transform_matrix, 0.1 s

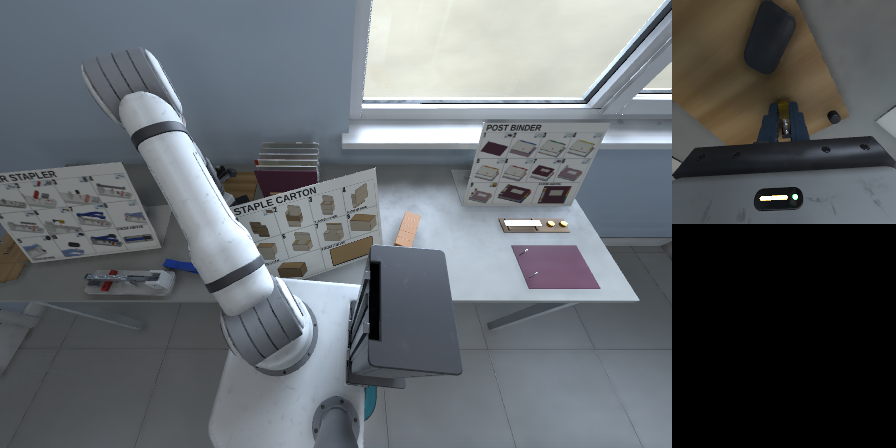R 369 -402 30, 0 0 -100, -92 40 0, 12. Base. Head -85 58. Camera -70 81 793, 5 -53 -85, -100 -9 0
matrix: -0.397 -0.918 0.002 0.369 -0.918 0.397 0.005 -0.402 -0.005 0.000 -1.000 0.030; gripper: 0.012
base: 0.000 0.000 0.000
head: -1.483 1.011

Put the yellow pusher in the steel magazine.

matrix: -0.397 -0.918 0.002 0.369 -0.918 0.397 0.004 -0.402 -0.005 0.000 -1.000 0.036; gripper: 0.008
